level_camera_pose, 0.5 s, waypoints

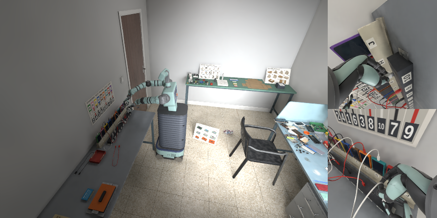R -526 1192 1877, 18 79 -58, -98 21 -2, 0, tips 14 33 90, 16 43 92, 6 38 54. L -524 1305 1907, -21 40 -89, 98 2 -22, 2, tips 12 -31 104, 18 -45 105, 4 -46 105. Base. Camera 2147, -1 55 83, 100 1 0
R368798719518579442402521498000t500500500i500500500m500500500 L369826727479540411598502478002t500500500i500500500m500500500 B500500500

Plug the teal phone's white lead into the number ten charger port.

Rt501504499i501496498 L369828727478540411597504478000t503471484i498520489m500511494
